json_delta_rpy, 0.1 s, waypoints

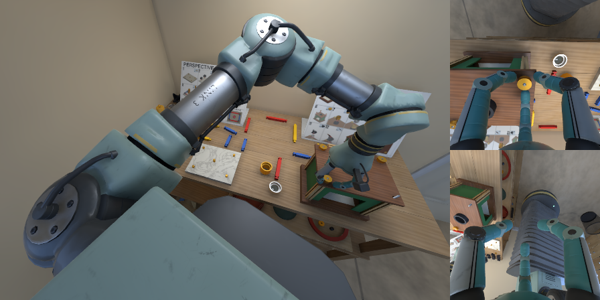R 336 -428 322, 0 29 -96, -100 0 0, 49, tips 0 -33 147, 28 16 147, -28 16 146. L 464 -89 180, -1 0 -100, -74 67 0, 34, tips 0 25 147, 21 -13 147, -22 -12 147. Base. Head 35 50. Camera 88 41 600, 52 37 -77, 57 -82 0

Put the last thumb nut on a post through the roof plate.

{"right": {"position": {"x": 0.1, "y": -0.1, "z": -0.1}, "grip": 0.34, "thumb": {"thumb_x": 0.0, "thumb_y": 0.6, "thumb_z": 0.0}, "index": {"index_x": -0.5, "index_y": -0.3, "index_z": 0.0}, "middle": {"middle_x": -0.1, "middle_y": 0.0, "middle_z": -0.1}}, "left": {"position": {"x": 1.5, "y": -1.0, "z": 35.9}, "thumb": {"thumb_x": 0.0, "thumb_y": 0.3, "thumb_z": 0.1}, "index": {"index_x": 0.2, "index_y": 0.1, "index_z": 0.1}, "middle": {"middle_x": -0.3, "middle_y": -0.3, "middle_z": 0.1}}, "base": {"forward": 0.1, "left": -0.2, "turn_left": 0.0}, "head": {"pan": -0.6, "tilt": -0.2}}
